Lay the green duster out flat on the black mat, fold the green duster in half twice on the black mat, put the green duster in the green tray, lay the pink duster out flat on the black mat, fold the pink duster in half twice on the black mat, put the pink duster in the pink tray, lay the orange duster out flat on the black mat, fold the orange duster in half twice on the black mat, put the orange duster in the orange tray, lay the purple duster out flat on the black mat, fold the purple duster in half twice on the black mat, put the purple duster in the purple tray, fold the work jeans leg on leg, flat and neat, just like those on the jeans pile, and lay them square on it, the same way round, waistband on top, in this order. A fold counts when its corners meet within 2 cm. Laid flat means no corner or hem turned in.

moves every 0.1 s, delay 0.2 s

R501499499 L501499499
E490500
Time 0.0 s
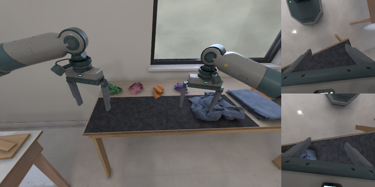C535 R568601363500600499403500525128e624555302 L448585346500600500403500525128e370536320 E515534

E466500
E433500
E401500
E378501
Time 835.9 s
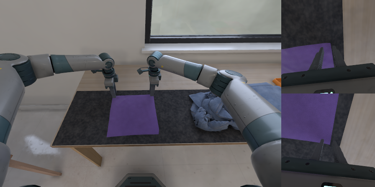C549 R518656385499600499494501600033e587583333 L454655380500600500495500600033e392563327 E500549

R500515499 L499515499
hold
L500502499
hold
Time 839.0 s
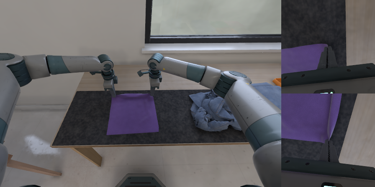C549 R519651380499600503495497600002e593581332 L454651375500600504495496600002e386559325 E500549

R503471467503500500500 L502471466503500500500
R503474464504500500500 L501474463503500500500e485484491
R502479461504500500500 L501479461503500500500
R501484459504500500500 L502482459504500500500
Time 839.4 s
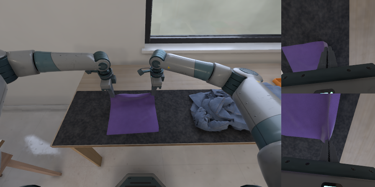C549 R520641371499600508495492600002e599577330 L455641365500600508495492600002e381553321 E500549

R501489459503500500500 L502487458504500500500
R501493459503500500500 L502491458504500500500
R502497459504500500500 L502497459504500500500
R503502458504500500500 L502502459504500500500
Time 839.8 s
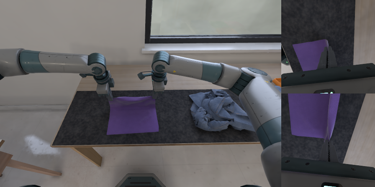C549 R520636358499599512495488599002e603577329 L455635353500599513495487599002e376551318 E500549

R503507458504500500500 L502509458504500500500
R504513459504500500500 L501514459504500500500e498511499
R503518461504500500500 L501520461504500500500
R502523463504500500500 L501524463503500500500
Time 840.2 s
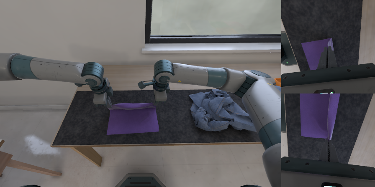C549 R521637346499599517495483598002e606580327 L456636340500598517495483598002e374553317 E500549

R501526467504500500500e500522490 L500528467503500500500
R501531470504500500500 L500532470503500500500
R501534473503500500500 L500535474504500500500
R501537476503500500500 L500536476504500500500
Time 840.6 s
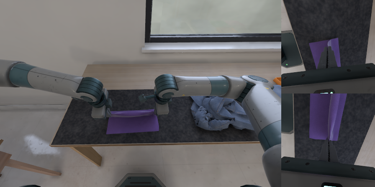C549 R522643335499598521495479598002e606586324 L456643329500598521495479598002e375558317 E500549

R500531482503500500500 L501530481
R499524487 L501522486503500500500
R499514492 L501513491
hold
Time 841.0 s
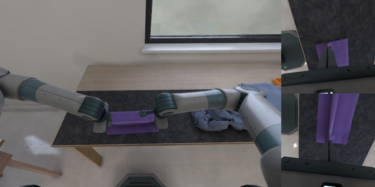C549 R522655328499597525495475597002e606595321 L456655322500597525495475597002e376569316 E500549

hold
hold
hold
R501500498497500500526 L500500498496500500526
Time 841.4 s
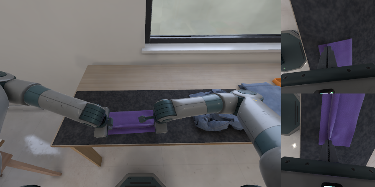C549 R522658327499597525495475597002e606597320 L456658321500597526495474596002e376571316 E500549

R501500496492500500500 L500500496492500500500
R501502492487500500500 L500502492487500500500
R501503487483500500500 L500503486483500500500
R501504482482500500500 L501503481482500500500
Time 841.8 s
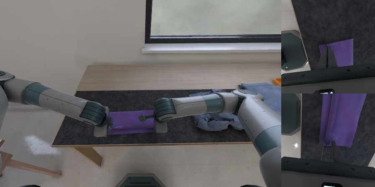C549 R522658326499598519495481598028e606596320 L456658320500598519495481598002e376570316 E500549

R501503479483500500500 L501502478483500500500
R500502477486500500500 L501500476486500500500
R500501478489500500500 L501499477489500499500
R500500481492500500500 L501499481492500500500
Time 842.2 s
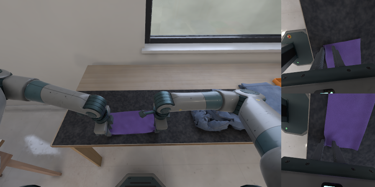C549 R522660320500600500495500600028e607596320 L456659314500600501495499600028e376568316 E500549

R501500485 L501499485
R501500490497500500500 L501499490497500500500
hold
hold
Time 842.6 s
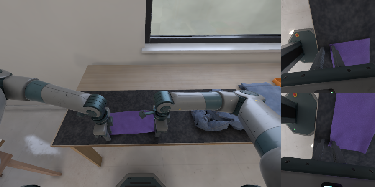C549 R522660315500600493495506600028e607597319 L457659309500600494495506600028e376569316 E500549

hold
hold
R500494498 L500492498
R500489497 L500485497500499500500
R500481497501502500500 L500477498501496500500
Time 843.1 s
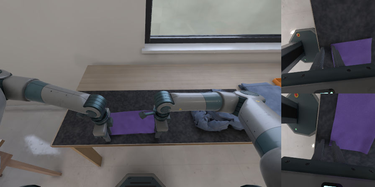C549 R522660315500600493495507600028e607597319 L457659308500600493495507600028e376568316 E500549

R501475498501504500500 L499473500502492500500
R500471504502507500500 L497471504503487501500
R500471510503510500500 L496472509503484501500
R499473517504512499500 L493476515503482501500
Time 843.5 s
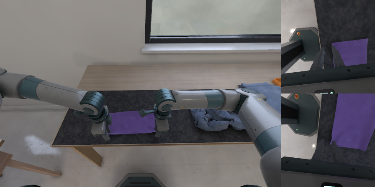C549 R522653315499600494498506600028e607594321 L456651308501600495488505599028e374564316 E500549

R498476523505512499500 L490481519503481501500e490484493
R498482522504510499500 L490487520503484501500
R498488518503508500500 L492493516503488501500
R500494511 L495497510
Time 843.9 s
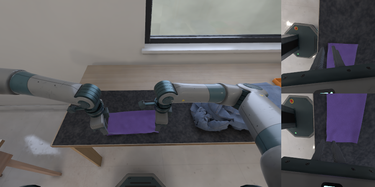C549 R522646321500600498511502599028e606590323 L454645314500600498469502595028e371560314 E500549

hold
R501498502
hold
hold
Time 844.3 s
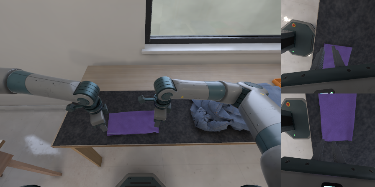C549 R522645324499600500515501599028e606589324 L452645316500600500464500593028e370560313 E500549

hold
R497497503500504499503e495491506 L501500499500496500506
R493494508499509498500e490482512 L501500498500492500500
R488492514498515497500 L501501498500487500496
R483492519498519496500 L500501497500483500500
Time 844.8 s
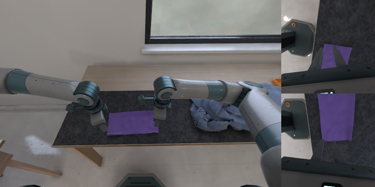C549 R521645325500600499518501598031e604587325 L452645317500600500461500592034e370560313 E500549

R480494521497522496500e472485517 L501501497500481500500
R477495522498523496500e469480518 L501501497500479500500
R474496521498523496500 L501501497500479500500
R472497520498523496500 L501501497500479500500
